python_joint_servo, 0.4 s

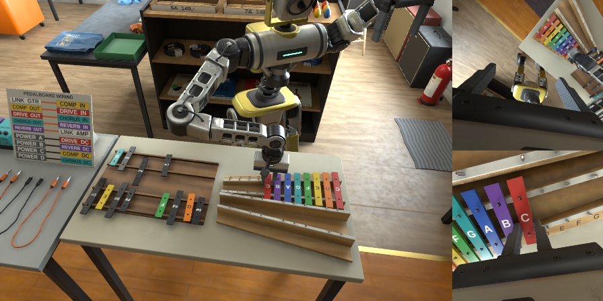R joints 68 50 -87 116 -109 84 95, 374 -183 52, 0 0 -100, -47 -88 0, 23. L joints 147 21 -106 67 -42 115 -130, 384 122 537, 0 0 -100, 0 -100 0, 110. Torso joints 441. Base. Camera 944 -542 852, -67 24 -70, 34 94 0
right.servo_j([1.189, 0.873, -1.519, 2.018, -1.894, 1.458, 1.650])
right.gripper.move(0.023)
left.servo_j([2.558, 0.360, -1.842, 1.177, -0.739, 2.009, -2.261])
left.gripper.move(0.110)
torso.move(0.441)
base.move(0.000, 0.000, 0.000)

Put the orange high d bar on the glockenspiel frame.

right.servo_j([1.207, 0.886, -1.504, 2.036, -1.871, 1.478, 1.649])
right.gripper.move(0.036)
left.servo_j([2.559, 0.360, -1.842, 1.177, -0.739, 2.009, -2.260])
